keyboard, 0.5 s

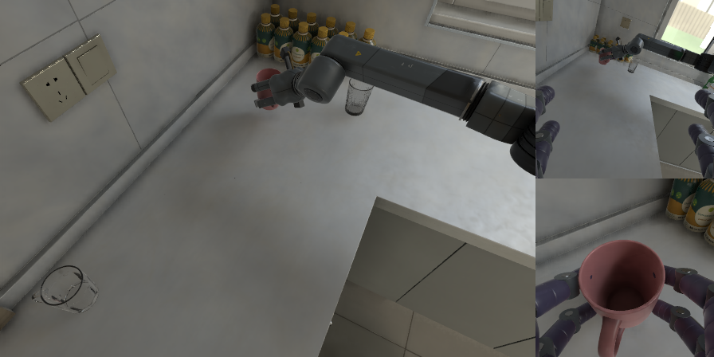R 9 579 756, -40 60 69, 86 0 51, 66, tips 22 -45 176, 22 41 176, -22 40 176, -22 -42 176. L -228 366 -38, 43 22 88, 88 -30 -36, 151, tips 22 88 176, 22 -88 176, -22 -88 176, -22 88 176. Camera 686, 0 80 60, 100 0 0

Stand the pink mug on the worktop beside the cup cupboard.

R> a28 r6 s32 q2 x15
